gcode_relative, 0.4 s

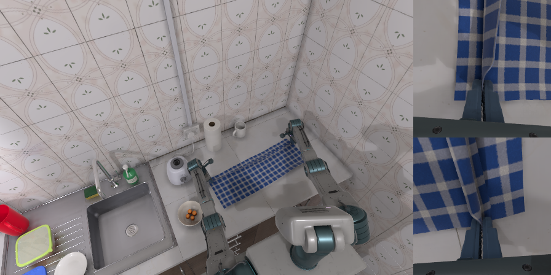R 718 -589 883, 4 -16 -99, 100 0 5, 2. L 696 42 885, -16 -37 -91, -99 0 17, 2. Camera -10 277 2236, 60 -20 -77, -41 -91 -8

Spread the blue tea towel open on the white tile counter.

T1 G91 G1 X2.8 Y0.0 Z-0.1 A-0.1 B-0.3 C0.0 S3.3
T2 G91 G1 X0.8 Y0.2 Z-0.4 A0.0 B0.0 C0.0 S0.0
